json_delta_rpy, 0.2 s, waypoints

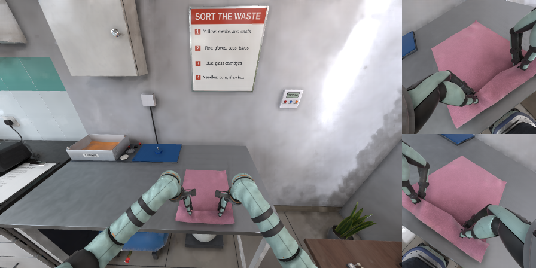R 436 -71 30, -39 30 -87, 91 -1 -41, 0, tips 13 33 106, 19 44 106, 1 43 107. L 440 58 29, -40 -29 -87, -91 2 41, 0, tips 14 -33 106, 19 -42 105, 7 -42 107. Base. Head 1 27. Camera 109 2 599, 87 2 -50, 2 -100 0

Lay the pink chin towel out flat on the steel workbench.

{"right": {"position": {"x": 0.2, "y": 0.0, "z": -0.7}, "rotation": {"roll": 0.0, "pitch": -0.1, "yaw": 0.0}, "thumb": {"thumb_x": 1.6, "thumb_y": 24.7, "thumb_z": -9.8}, "index": {"index_x": -2.6, "index_y": -15.5, "index_z": -7.1}, "middle": {"middle_x": 2.8, "middle_y": -10.0, "middle_z": -5.3}}, "left": {"position": {"x": 0.1, "y": 0.0, "z": -0.1}, "rotation": {"roll": 0.0, "pitch": -0.1, "yaw": 0.0}, "grip": 0.01, "thumb": {"thumb_x": 0.6, "thumb_y": -21.8, "thumb_z": -8.8}, "index": {"index_x": -3.1, "index_y": 14.2, "index_z": -6.1}, "middle": {"middle_x": -2.5, "middle_y": 10.1, "middle_z": -5.8}}, "base": {"forward": 0.0, "left": -0.2, "turn_left": 0.0}, "head": {"pan": 0.1, "tilt": 0.1}}
